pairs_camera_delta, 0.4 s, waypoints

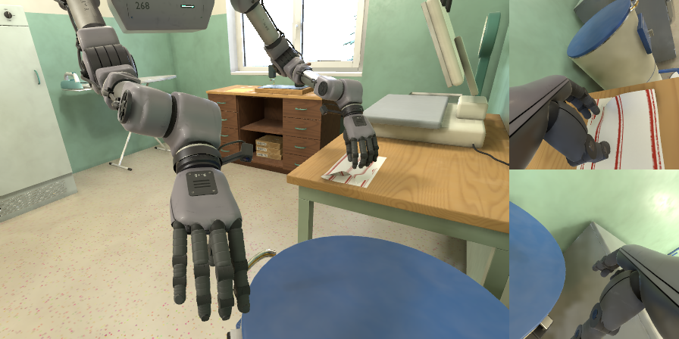R -41 135 366, 2 99 14, 32 12 -94, 96, tips 15 -12 123, 26 105 124, 5 106 125, -16 106 122, -40 102 103. L 303 -26 898, 11 93 35, -4 -35 94, 44, tips 15 -18 124, 23 -76 125, 5 -79 125, -14 -79 122, -35 -80 110. Base. Camera 1136, -4 -92 -38

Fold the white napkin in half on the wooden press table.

R: position x=+0 y=+0 z=+0 | L: position x=+0 y=+3 z=+2 rotation rx=-0.1 ry=+1.1 rz=+1.2 grip=+4 thumb thumb_x=+0 thumb_y=+2 thumb_z=+0 index index_x=+0 index_y=-3 index_z=+1 middle middle_x=+0 middle_y=+1 middle_z=+0 ring ring_x=+0 ring_y=+1 ring_z=+0 little little_x=+1 little_y=+0 little_z=+0
